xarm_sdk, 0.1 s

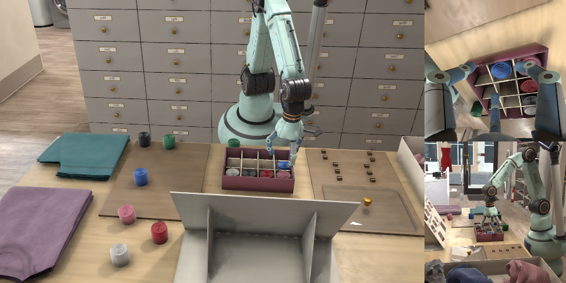R 322 109 87, -9 -2 -100, 70 -71 -5, 79, tips 0 -48 147, 41 24 147, -41 23 146. Base. Camera 1454 -8 822, -85 -10 -52, -11 99 -1
arm.set_servo_cartesian([322.2, 108.9, 87.2, -177.3, 4.4, 45.0])
arm.set_gripper_position(470)
arm.move_thumb(0.0, -47.6, 146.6)
arm.move_index(40.9, 23.5, 146.7)
arm.move_middle(-40.9, 23.4, 146.2)
base.move(0.0, 0.0, 0.0)

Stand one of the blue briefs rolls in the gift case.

arm.set_servo_cartesian([319.5, 110.8, 87.2, -176.6, 6.0, 39.1])
arm.set_gripper_position(483)
arm.move_thumb(0.0, -48.7, 146.6)
arm.move_index(41.7, 24.4, 146.7)
arm.move_middle(-41.9, 24.4, 146.2)
